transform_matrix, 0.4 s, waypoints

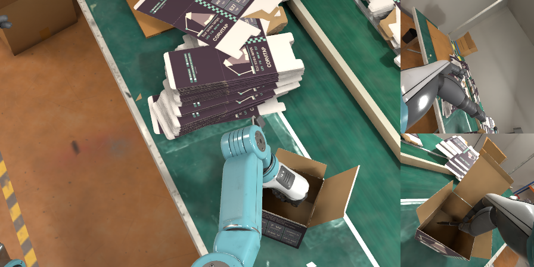R 485 -569 146, 6 4 -100, -8 -100 -5, 0, tips 17 37 124, 16 57 125, 7 44 65. L 517 83 371, 22 -96 17, -95 -17 27, 96, tips 15 12 123, 21 -106 124, 4 -106 125. Camera -46 -572 1289, 47 17 -87, 34 -94 0
right matrix: 0.995 -0.083 0.062 0.485 -0.086 -0.995 0.040 -0.569 0.058 -0.045 -0.997 0.146; gripper: 0.000; thumb: 0.017 0.037 0.124; index: 0.016 0.057 0.125; middle: 0.007 0.044 0.065
left matrix: 0.233 -0.948 0.218 0.517 0.224 -0.166 -0.960 0.083 0.946 0.273 0.173 0.371; gripper: 0.096; thumb: 0.015 0.012 0.123; index: 0.021 -0.106 0.124; middle: 0.004 -0.106 0.125

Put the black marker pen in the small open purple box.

right matrix: 0.995 -0.082 0.064 0.485 -0.085 -0.996 0.041 -0.569 0.061 -0.046 -0.997 0.120; thumb: 0.017 0.042 0.123; index: 0.016 0.053 0.124; middle: 0.007 0.044 0.066
left matrix: 0.233 -0.948 0.217 0.517 0.224 -0.165 -0.961 0.083 0.946 0.272 0.174 0.371
